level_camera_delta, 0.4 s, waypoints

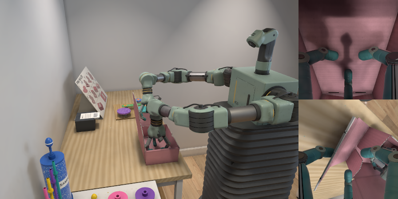R -1 599 1161, 8 90 -43, 16 -44 -89, 56, tips 0 -37 137, 31 18 136, -31 18 137. L 32 674 968, 0 100 0, -76 0 -65, 44, tips 0 31 133, 26 -15 133, -26 -15 133. Base. Camera 677, 0 38 93, 100 1 0

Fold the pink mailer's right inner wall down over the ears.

R510453440498500500499t500502499i500500500m500500499 L501506500500500500508t500499500i504496504m495498504 B500500500
